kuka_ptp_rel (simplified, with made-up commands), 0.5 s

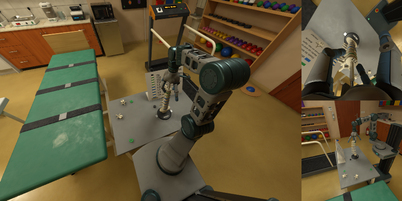R joints 66 -61 -1 111 0 70 -95, 439 -179 340, 0 0 -100, 1 100 0, 51, tips 0 -37 162, 105 0 152, 0 33 160, -105 0 152. Torso joints 591. Base. Head -22 52. Camera 10 135 856, 58 -23 -78, -37 -93 0

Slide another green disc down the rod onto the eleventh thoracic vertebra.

GRIP(160.4)
SET_thumb({thumb_x 0.0, thumb_y -31.4, thumb_z -6.2})
SET_index({index_x 9.6, index_y 0.0, index_z -8.1})
SET_middle({middle_x 0.0, middle_y 33.3, middle_z -6.3})
SET_ring({ring_x -8.8, ring_y 0.0, ring_z -8.1})
